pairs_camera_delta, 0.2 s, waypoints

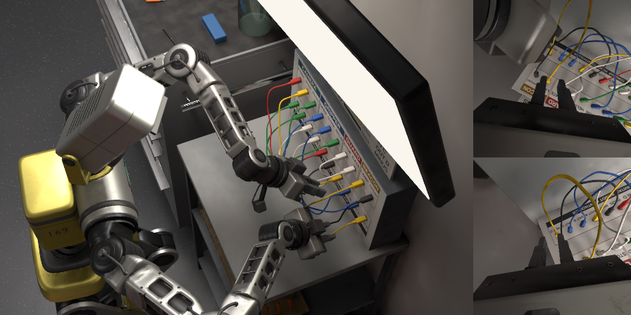R 217 177 1648, 63 4 77, -35 -88 33, 22. L 188 72 1608, 76 28 59, -37 -55 75, 22. Base. Camera 1603, -1 -56 -83

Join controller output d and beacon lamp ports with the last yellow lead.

R: position x=-44 y=+7 z=-16 rotation rx=-2.4 ry=-0.9 rz=+0.6 | L: position x=-49 y=+0 z=-5 rotation rx=+1.8 ry=-2.5 rz=+1.7
